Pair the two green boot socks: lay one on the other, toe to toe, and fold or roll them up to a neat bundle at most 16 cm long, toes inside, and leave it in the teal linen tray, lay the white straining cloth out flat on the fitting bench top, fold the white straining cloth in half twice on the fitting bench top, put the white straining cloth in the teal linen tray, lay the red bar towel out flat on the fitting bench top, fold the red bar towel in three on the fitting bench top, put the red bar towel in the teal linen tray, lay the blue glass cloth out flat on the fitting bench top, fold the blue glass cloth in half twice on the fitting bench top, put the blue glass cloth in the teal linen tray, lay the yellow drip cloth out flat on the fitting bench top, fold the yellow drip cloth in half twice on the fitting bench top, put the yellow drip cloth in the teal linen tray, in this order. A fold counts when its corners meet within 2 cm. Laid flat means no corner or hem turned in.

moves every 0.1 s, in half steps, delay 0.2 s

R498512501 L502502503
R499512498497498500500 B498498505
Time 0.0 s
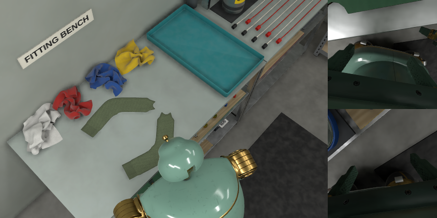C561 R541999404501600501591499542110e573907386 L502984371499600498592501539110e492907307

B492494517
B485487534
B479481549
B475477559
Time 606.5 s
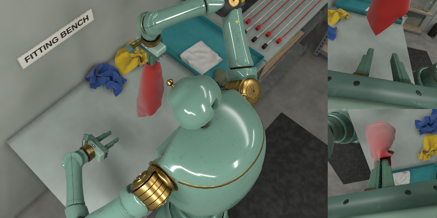C561 R494771449500600501427499568003e571717467 L452844406563536569573502431036e443808295

hold
hold
hold
hold
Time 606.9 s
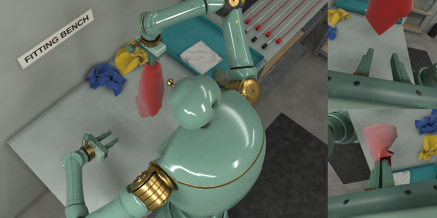C561 R494771449500600501427499568003e571717467 L452844406563536569573502432036e443808295

hold
hold
hold
hold
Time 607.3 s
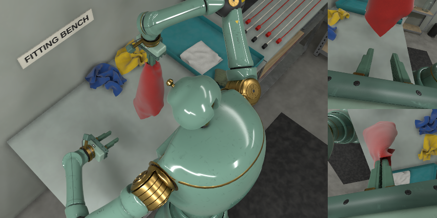C561 R494771449500600501427499568003e571717467 L452844406563536569573502432036e443808295

hold
hold
hold
hold
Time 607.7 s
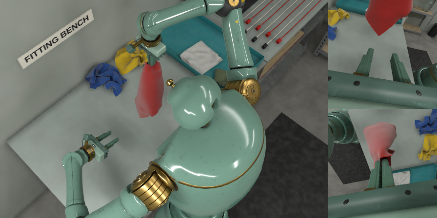C561 R494771449500600501427499568003e571717467 L452844406563536569573502432036e443808295

hold
hold
hold
hold
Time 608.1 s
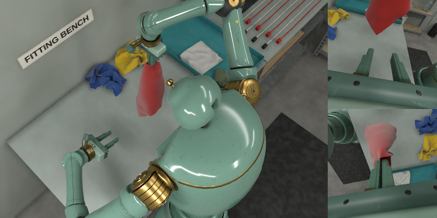C561 R494771449500600501427499568003e571717467 L452844406563536569573502431036e443808295

hold
hold
hold
hold
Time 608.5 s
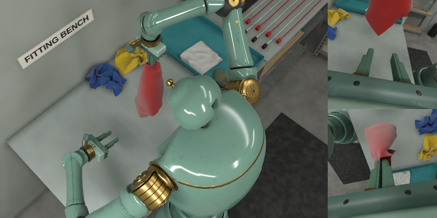C561 R494771449500600501427499568003e571717467 L452844406563536569573502432036e443808295

hold
hold
hold
hold
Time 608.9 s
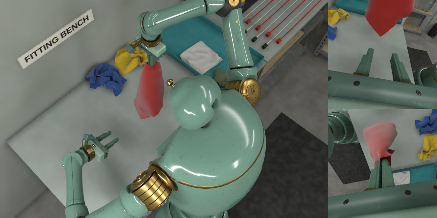C561 R494771449500600501427499568003e571717467 L452844406563536569573502432036e443808295

hold
hold
hold
hold
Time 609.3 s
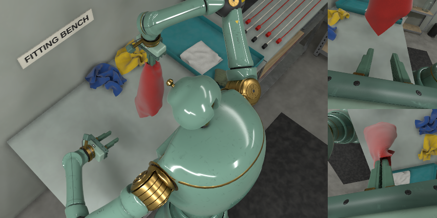C561 R494771449500600501427499568003e571717467 L452844406563536569573502431036e443808295

hold
hold
hold
hold
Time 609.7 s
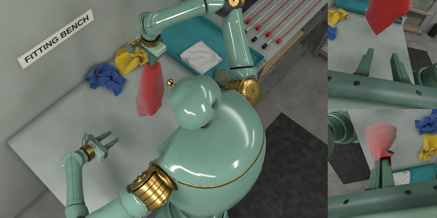C561 R494771449500600501427499568003e571717467 L452844406563536569573502431036e443808295

hold
hold
hold
hold
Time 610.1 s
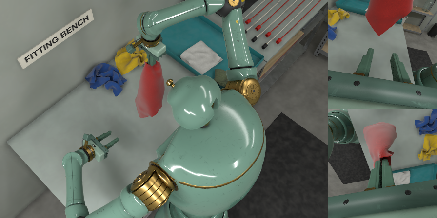C561 R494771449500600501427499568003e571717467 L452844406563536569573502432036e443808295

hold
hold
hold
hold
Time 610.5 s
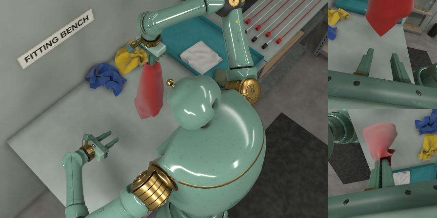C561 R494771449500600501427499568003e571717467 L452844406563536569573502432036e443808295

hold
hold
hold
hold
